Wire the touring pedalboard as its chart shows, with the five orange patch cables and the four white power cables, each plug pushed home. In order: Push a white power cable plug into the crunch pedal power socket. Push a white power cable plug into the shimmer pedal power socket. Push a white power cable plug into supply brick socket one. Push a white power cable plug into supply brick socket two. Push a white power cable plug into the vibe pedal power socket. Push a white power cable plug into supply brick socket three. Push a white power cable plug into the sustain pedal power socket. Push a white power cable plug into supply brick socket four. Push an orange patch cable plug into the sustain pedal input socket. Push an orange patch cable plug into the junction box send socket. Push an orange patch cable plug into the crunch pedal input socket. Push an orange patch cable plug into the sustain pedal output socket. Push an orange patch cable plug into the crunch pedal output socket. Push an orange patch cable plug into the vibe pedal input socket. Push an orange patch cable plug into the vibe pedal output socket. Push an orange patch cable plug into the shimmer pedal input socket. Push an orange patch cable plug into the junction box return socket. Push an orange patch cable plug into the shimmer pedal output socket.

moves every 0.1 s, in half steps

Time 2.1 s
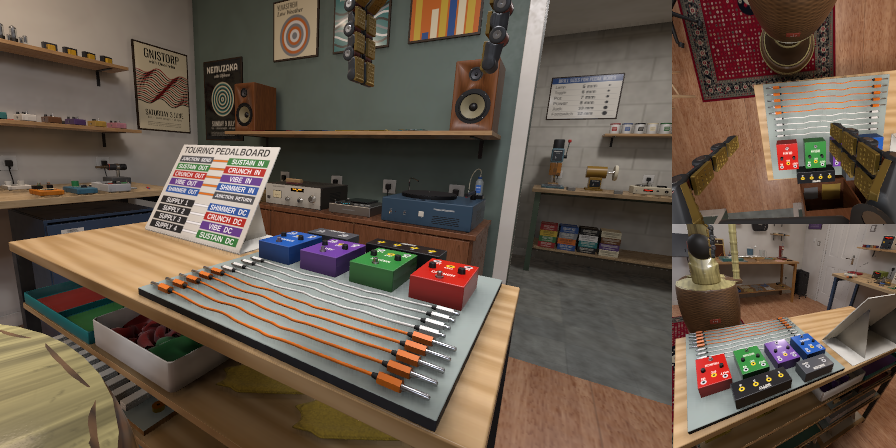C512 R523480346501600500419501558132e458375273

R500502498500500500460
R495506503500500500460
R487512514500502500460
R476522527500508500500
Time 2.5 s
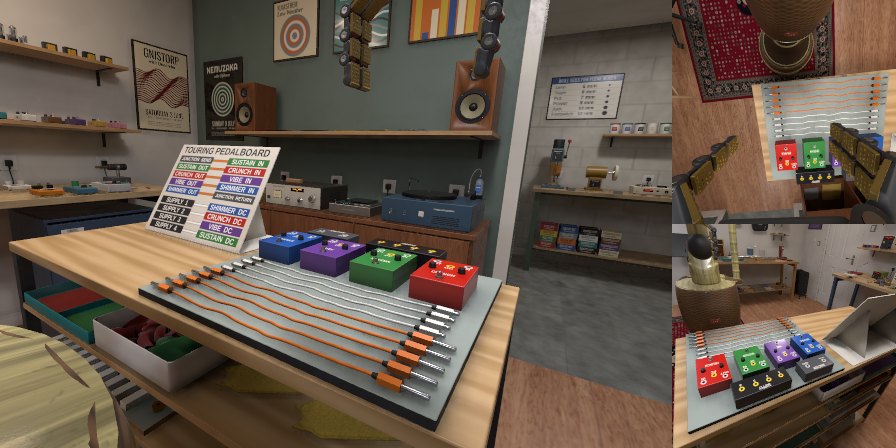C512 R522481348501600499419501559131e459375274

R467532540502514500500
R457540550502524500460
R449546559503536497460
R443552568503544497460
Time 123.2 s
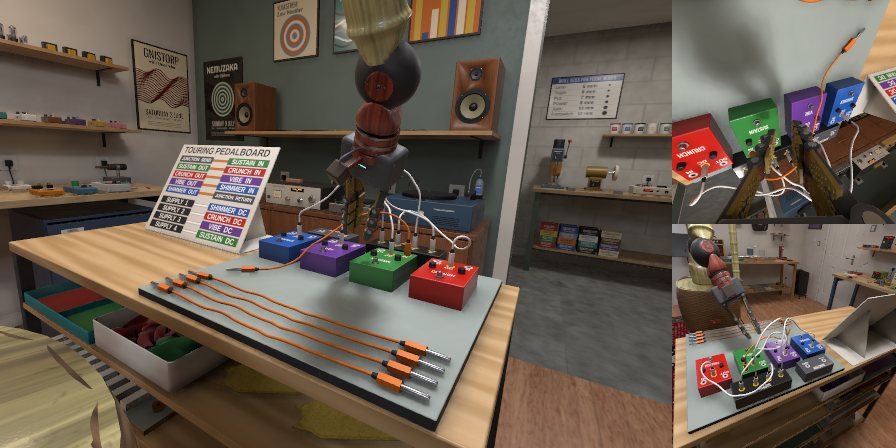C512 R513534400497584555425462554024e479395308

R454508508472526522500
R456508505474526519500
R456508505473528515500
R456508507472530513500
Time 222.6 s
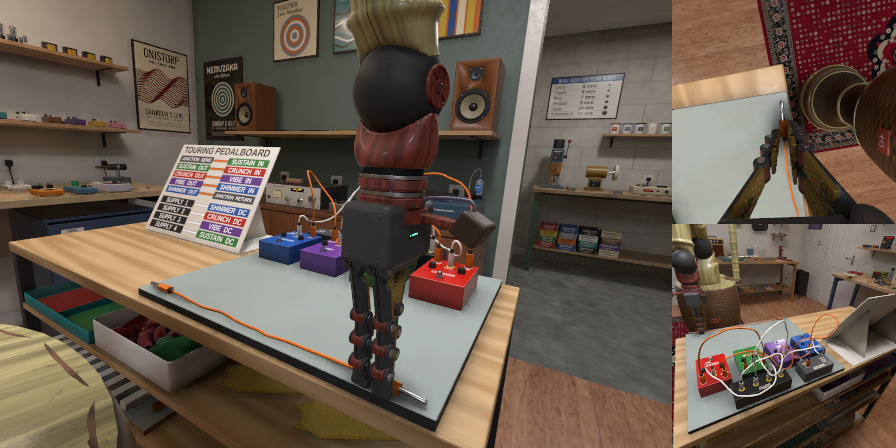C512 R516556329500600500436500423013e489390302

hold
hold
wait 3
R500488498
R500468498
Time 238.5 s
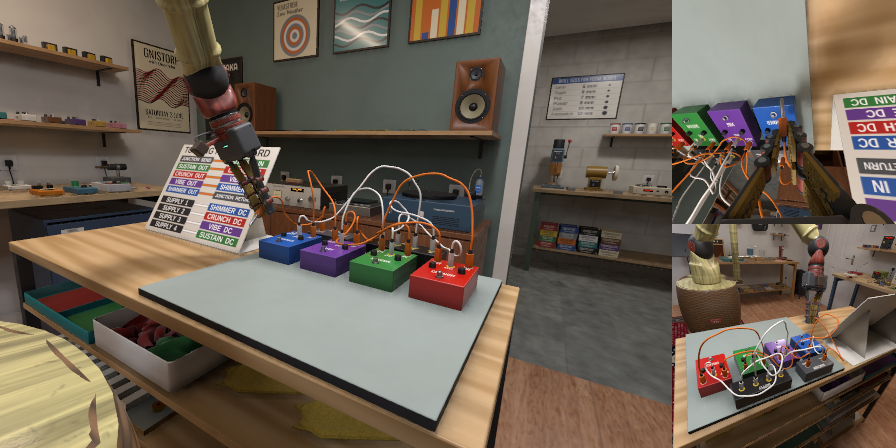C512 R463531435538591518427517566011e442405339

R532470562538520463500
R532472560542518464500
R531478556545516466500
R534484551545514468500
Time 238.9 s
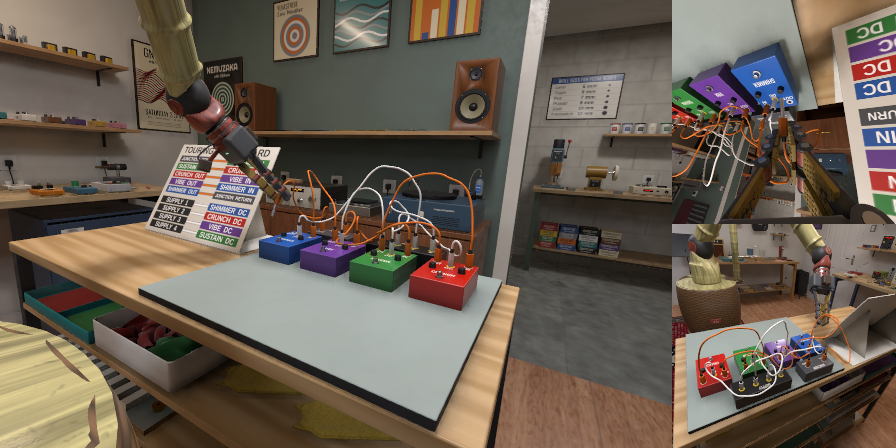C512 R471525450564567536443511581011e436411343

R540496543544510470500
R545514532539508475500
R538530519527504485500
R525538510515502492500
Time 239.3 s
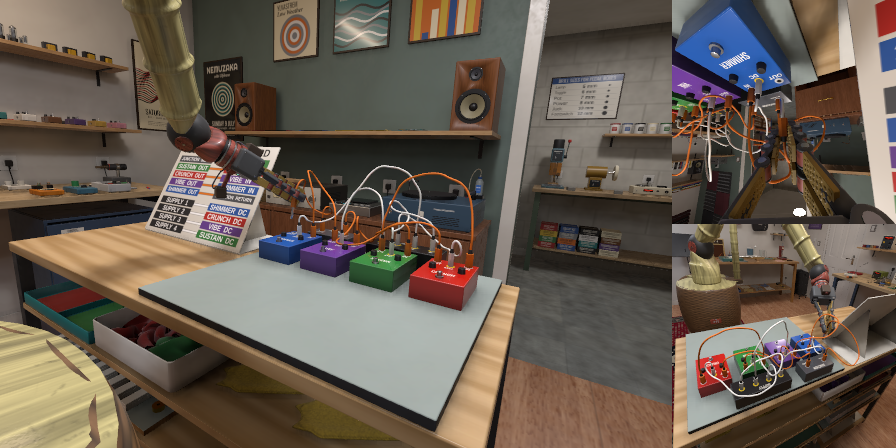C512 R479528457575548546448500585011e435421349

R513532501
R505522497
R501510496
hold
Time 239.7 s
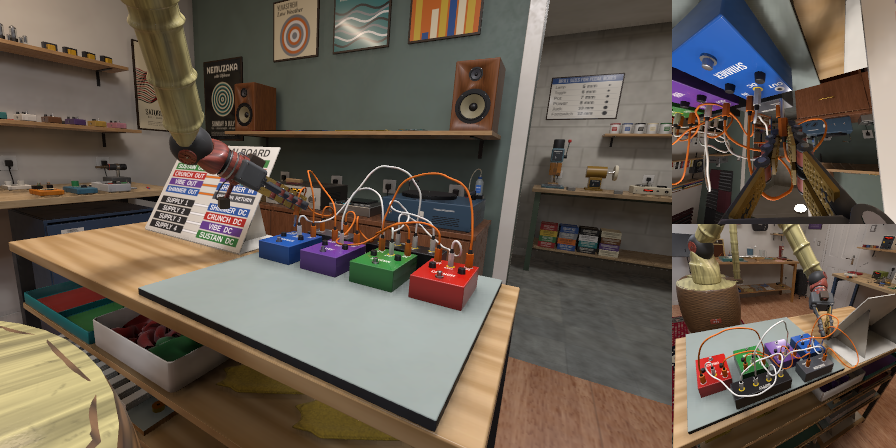C512 R480532457575546546448499585011e436425351

R501502496
hold
hold
hold
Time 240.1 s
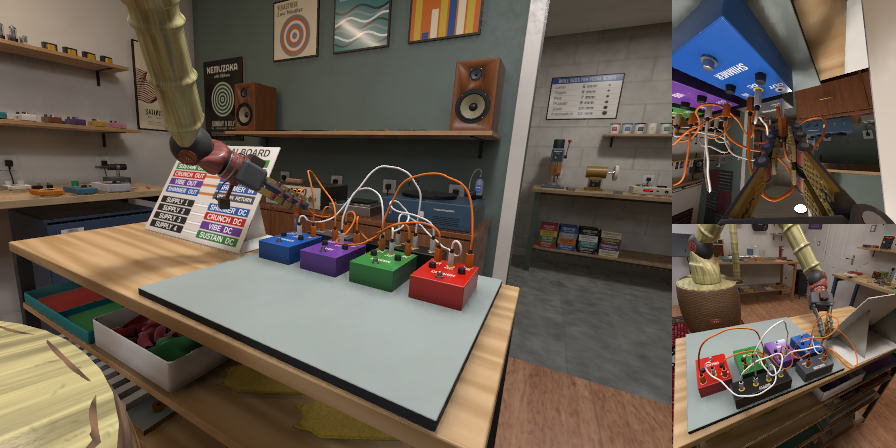C512 R480533457575547546448499585011e436426351

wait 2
R501506498
R503512497
R503514497
R503512495
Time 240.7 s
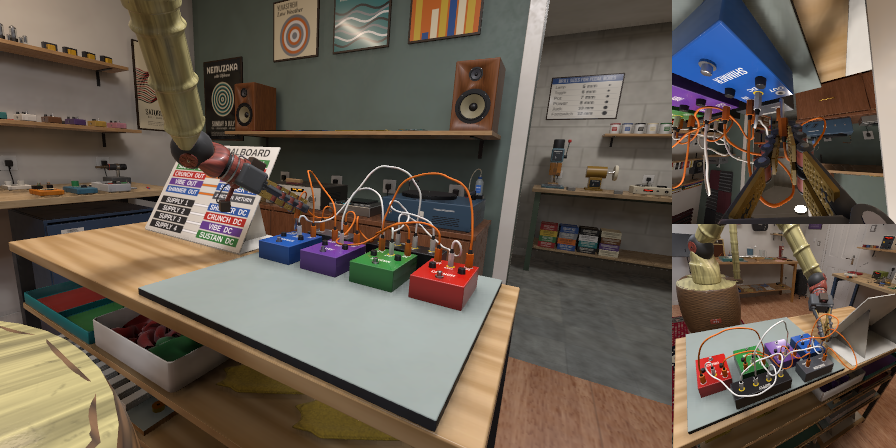C512 R480534457575547546448499585011e436427352

R501510496
R501510496
R500510498
R499510496
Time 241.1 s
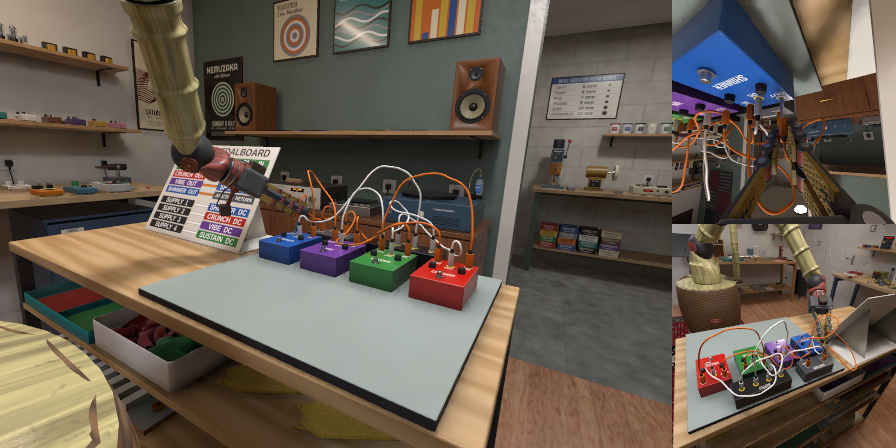C512 R480536457575547546448499585011e436428353

R497506495
R494502493
R492500492
R489500490
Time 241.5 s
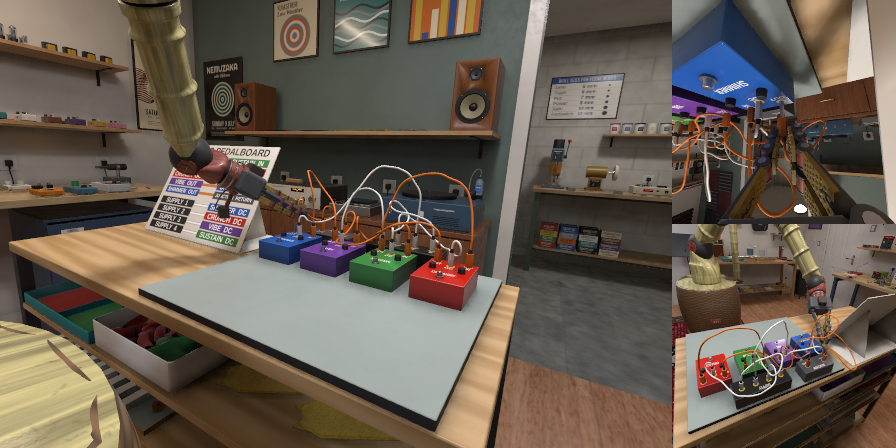C512 R479537456576546546448499585010e435429353

R489500488
R489500488
hold
hold
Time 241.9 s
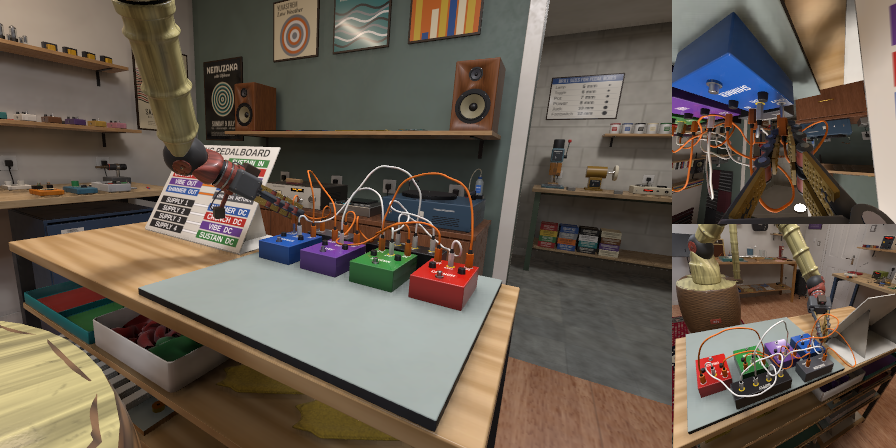C512 R477537455576546547448499585010e434428352

R503502495
R505504497
hold
hold
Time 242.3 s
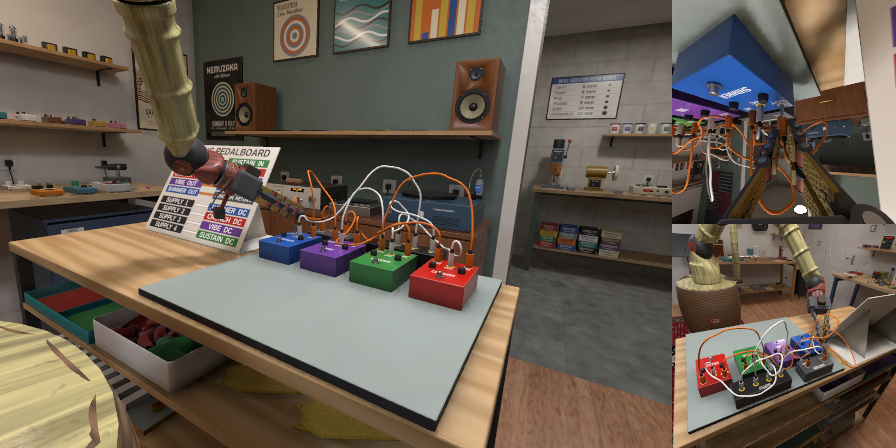C512 R478538455575547546448499585010e434428352

hold
hold
R503508497
R503516497
R503524495
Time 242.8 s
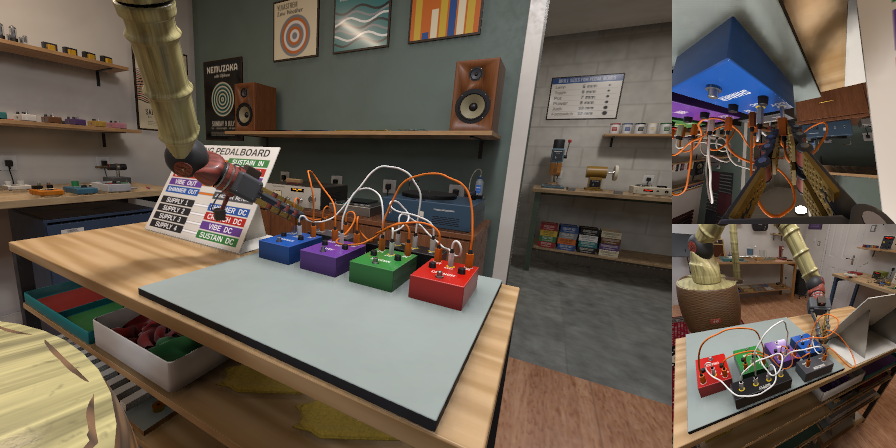C512 R478539455575547546448499585010e434429353

R501528496
R501532496
R500532494
R499538494
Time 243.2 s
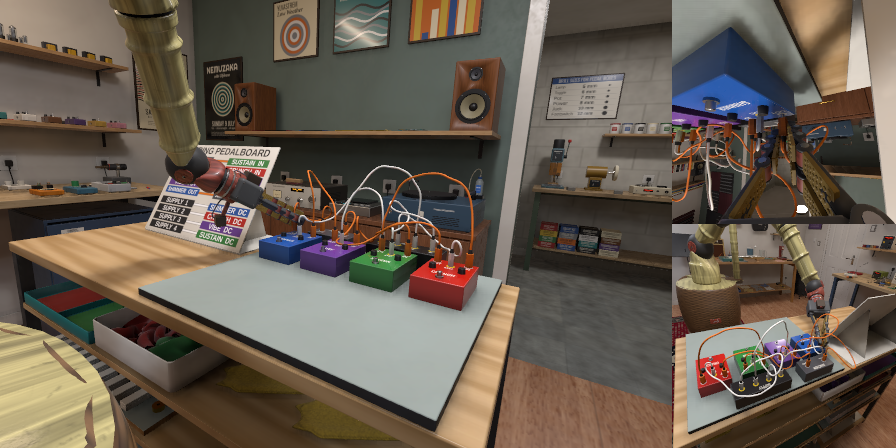C512 R478542455576546547448498586010e434432354

R499538494
R499530494
R499524494
R499516494
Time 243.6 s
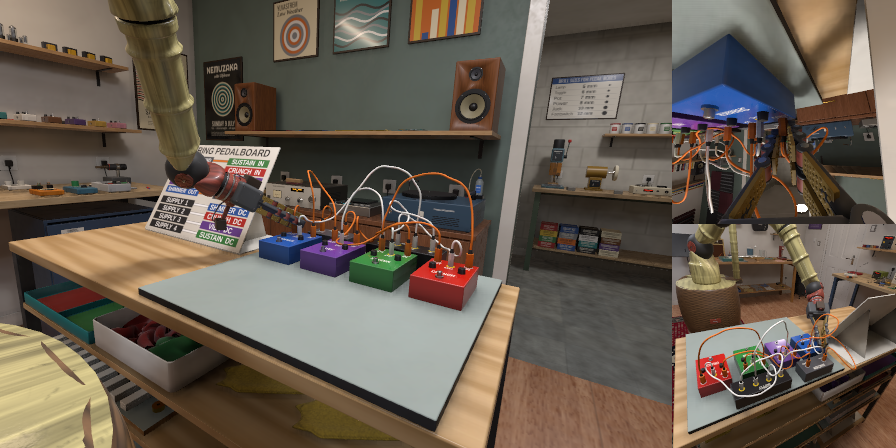C512 R478544455576545547448498586010e434434355

R498508492
R498504492
R498500492
R498498492
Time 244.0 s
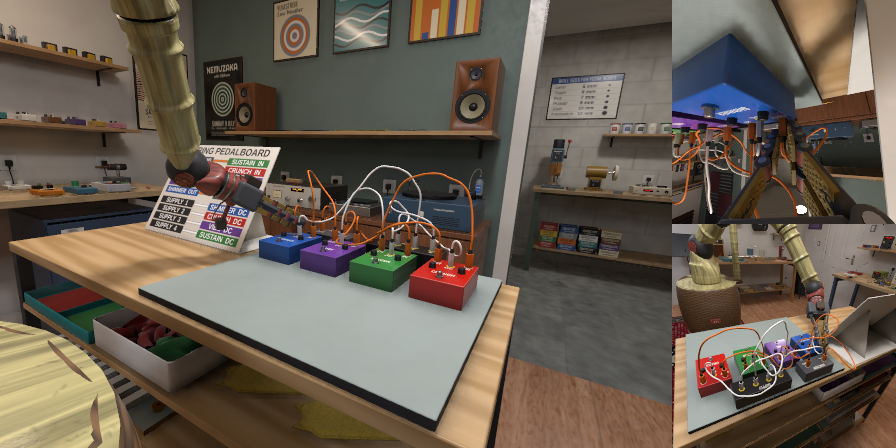C512 R478544455576546547448499585010e434432354

hold
hold
R497498495498500500514
R497498495498500500508
hold
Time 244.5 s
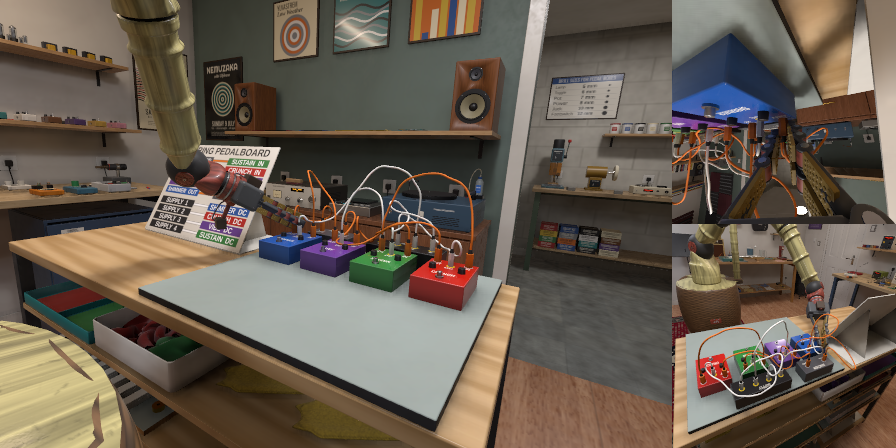C512 R478544455575546546448499585010e434432354

hold
hold
hold
hold
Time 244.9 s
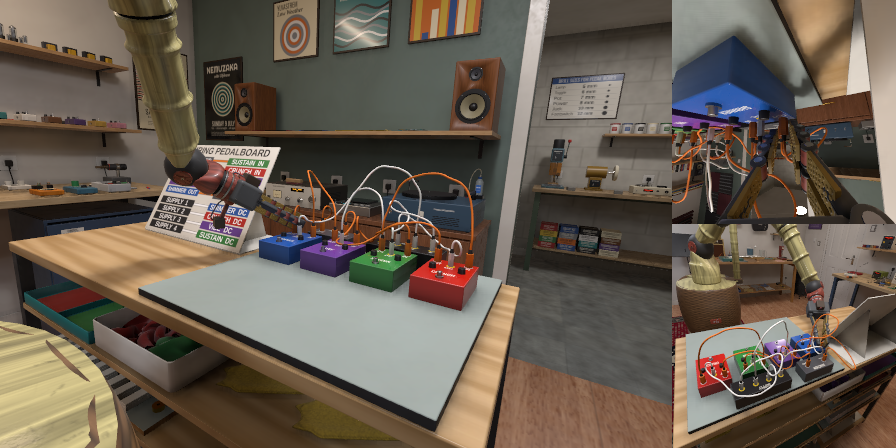C512 R478543455575547546448499585018e434432354

hold
R496496493
R481488484
R467476477
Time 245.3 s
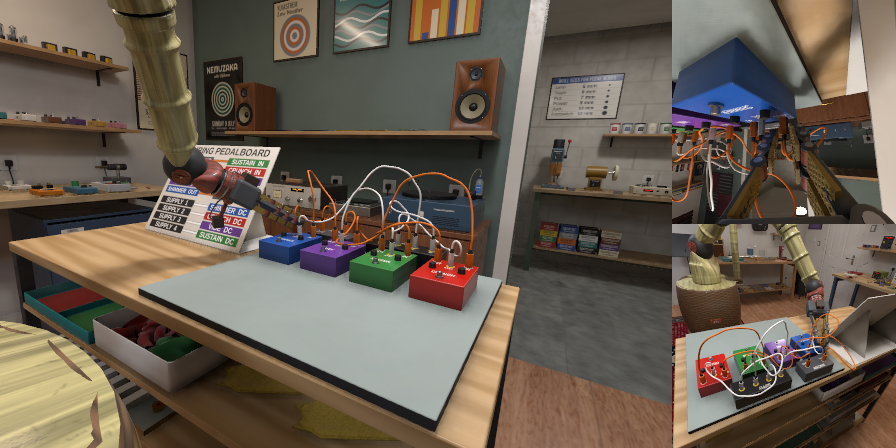C512 R476542454575547546448499585018e433431353

R456464472
R456458456500500500540
R467452434499500502540
R492456413497500505540
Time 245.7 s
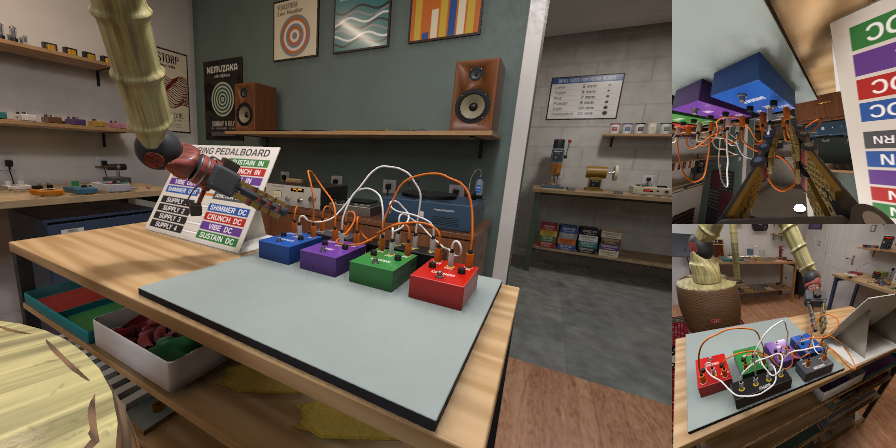C512 R468535447575547547447499585018e429421346

R524462399497502505540
R545472393495502505540
R551480394495502505540
R551484402496502507540
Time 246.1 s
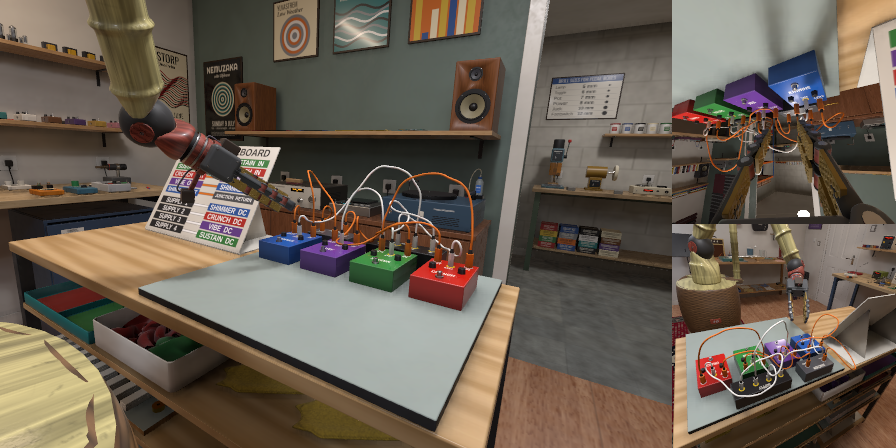C512 R474527423573551546447499585048e434406332

R544486414495502505540
R537488428495502505540
R530492441497502503540
R522494455498502500540
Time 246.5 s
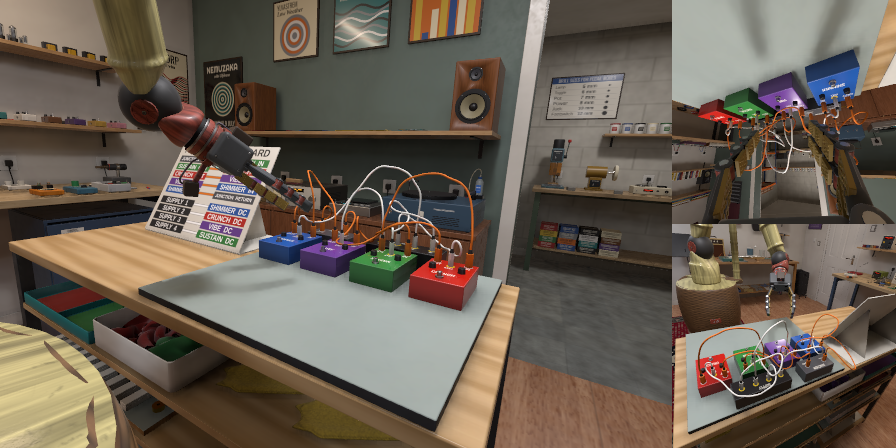C512 R482524408571555544447499585083e439398321

R513494470500502500540
R508498482500502500540
R506500490
Re500492508
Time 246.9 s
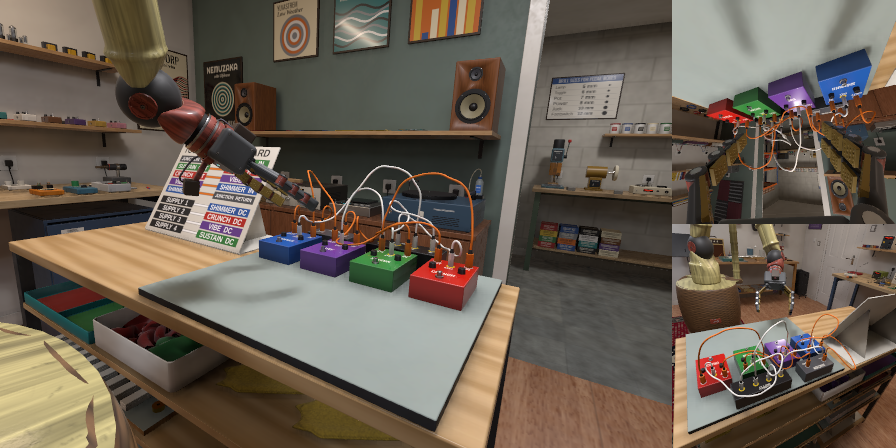C512 R484523404571555544448499585114e440396318

hold
R501500496
R501500496500500500500
hold
